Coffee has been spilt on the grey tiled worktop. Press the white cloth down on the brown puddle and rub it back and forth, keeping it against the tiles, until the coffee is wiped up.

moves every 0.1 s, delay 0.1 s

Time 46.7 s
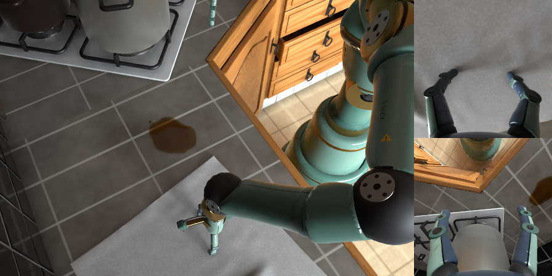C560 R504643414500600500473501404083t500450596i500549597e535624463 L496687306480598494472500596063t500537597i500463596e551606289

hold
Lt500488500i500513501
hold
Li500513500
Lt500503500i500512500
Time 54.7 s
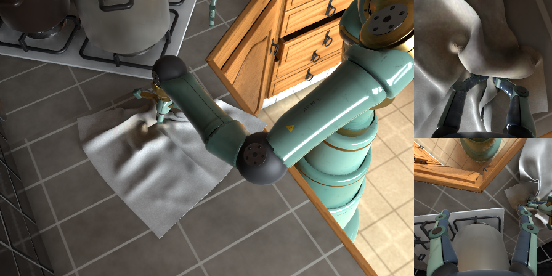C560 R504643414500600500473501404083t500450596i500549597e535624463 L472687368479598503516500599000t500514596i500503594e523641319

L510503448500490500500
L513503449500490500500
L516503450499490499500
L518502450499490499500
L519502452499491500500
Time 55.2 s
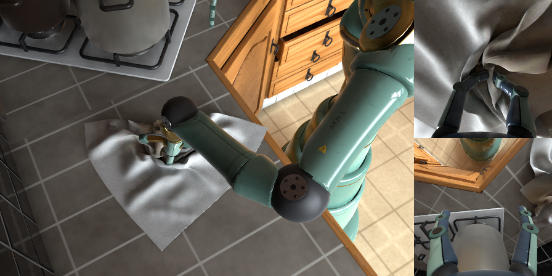C560 R504643414500600500473501404083t500450596i500549597e535624463 L478687344479598500500500600000t500514596i500504594e533634305

L520501453499491500500
L522500453500490499500
L523500454500490500500
L524500455499490500500
L523500458499491500500
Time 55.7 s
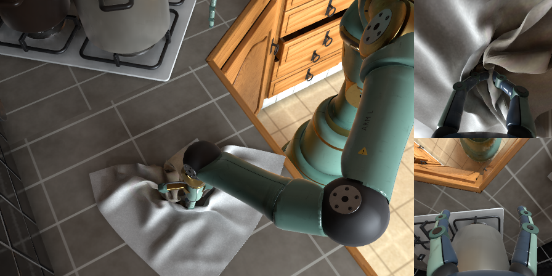C560 R504643413500600501473501404083t500450596i500549597e535624463 L490687318479598496480500598000t500514596i500504594e547615290

L519500465500492500500
L515499474500494500500
L509499485
L504499494499499500500t500491497i500507496
Lt500494499i500503499
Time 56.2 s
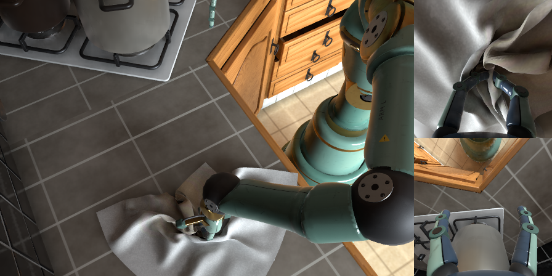C560 R504643413500600501473501404083t500450596i500549597e535624463 L496687307480598494472500596000t500514596i500503594e551606289

Lt500496499i500502500
Lt500495498i500503499
Li500503499
Lt500498499i500495501
Lt500505500i500482503
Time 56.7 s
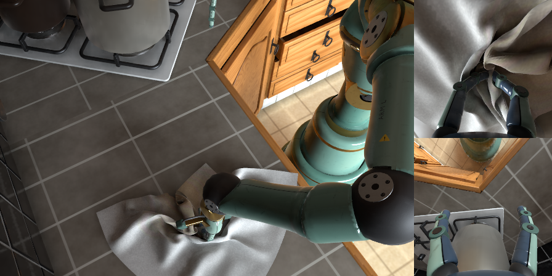C560 R504643413500600501473501404083t500450596i500549597e535624463 L496687306480598494472500596000t500514596i500503594e551606289

Lt500509500i500475502
Lt500510500i500476501
Lt500508501i500479500
Lt500504500i500484499
Lt500501500i500489499
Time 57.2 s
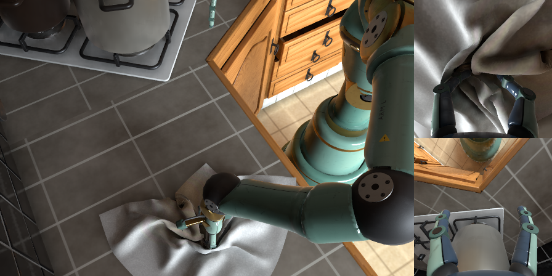C560 R504643413500600501473501404083t500450596i500549597e535624463 L496687306480598494472500596038t500524596i500475596e551606289

L502498501
L504491501t500496500i500506500
L507482502t500495499i500510500
L510472503t500499500i500507501
L513464503t500507500i500497501
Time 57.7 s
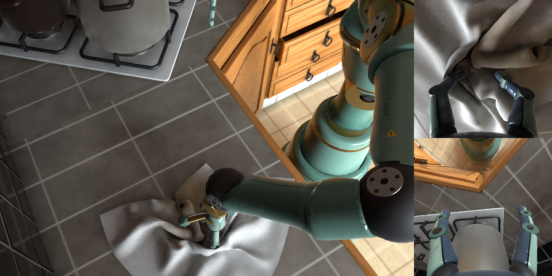C560 R504643413500600501473501404083t500450596i500549597e535624463 L498680307480598494472500596032t500520596i500478596e553599289

L513460503t500522501i500479501
L513459504t500526501i500475501
L514459504t500520500i500479500
L515460504i500489499
L514466504t500504499
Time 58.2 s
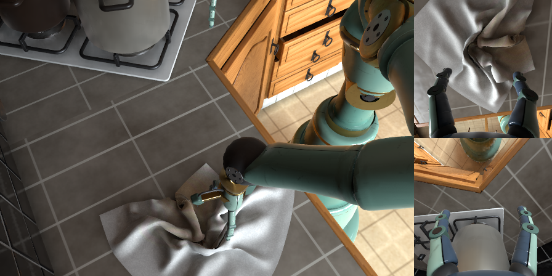C560 R504643414500600501473501404083t500450596i500549597e535624463 L505659309480598494472500596083t500548597i500452597e563581292

L512475503
L507487502t500501500
hold
hold
hold
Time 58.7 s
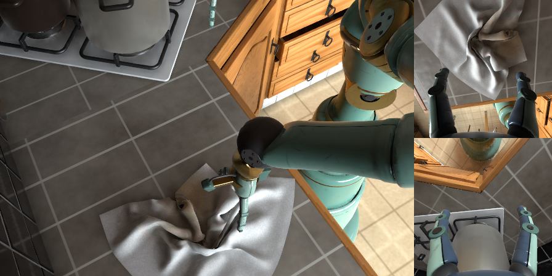C560 R504643413500600501473501404083t500450596i500549597e535624463 L508652309480598494472500596083t500550596i500451597e567576293

hold
hold
hold
hold
hold
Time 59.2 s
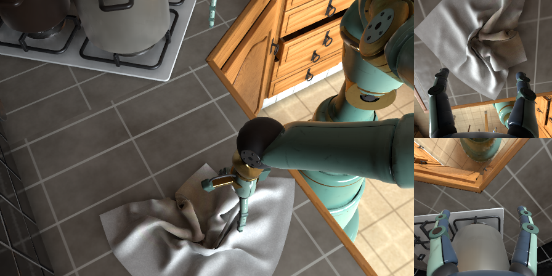C560 R504643413500600501473501404083t500450596i500549597e535624463 L508652309480598494472500596083t500550597i500451597e567576293

hold
hold
hold
hold
hold
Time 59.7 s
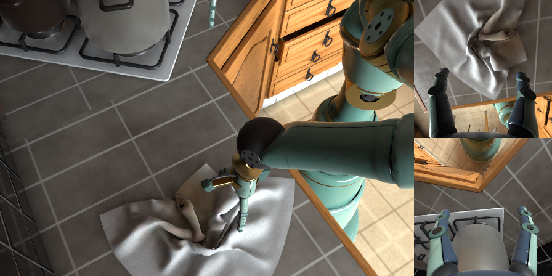C560 R504643413500600501473501404083t500450596i500549597e535624463 L508652309480598494472500596083t500550597i500451597e567576293

hold
hold
hold
hold
hold
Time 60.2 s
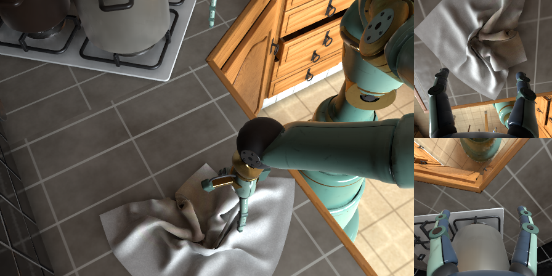C560 R504643413500600501473501404083t500450596i500549597e535624463 L508652309480598494472500596083t500550597i500451597e567576293

done
